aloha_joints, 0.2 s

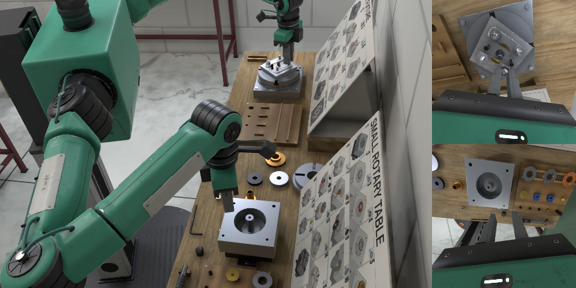R joints 108 90 -94 131 -81 101 -139, 377 -421 203, 0 0 -100, 3 -100 0, 30. L joints 94 45 -98 97 -87 84 -165, 611 238 110, 0 -1 -100, 60 80 -1, 12. Torso joints 637. Base. Camera 410 -1024 906, -5 74 -67, 99 -4 -12
[1.645, 0.786, -1.718, 1.699, -1.524, 1.462, -2.881, 0.11, 1.883, 1.565, -1.637, 2.288, -1.408, 1.754, -2.433, 0.27, 0.637, 0.000, 0.000, 0.000]

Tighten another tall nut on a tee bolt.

[1.646, 0.782, -1.721, 1.694, -1.525, 1.469, -2.882, 0.00, 1.884, 1.564, -1.637, 2.288, -1.407, 1.754, -2.432, 0.27, 0.637, 0.000, 0.000, 0.000]
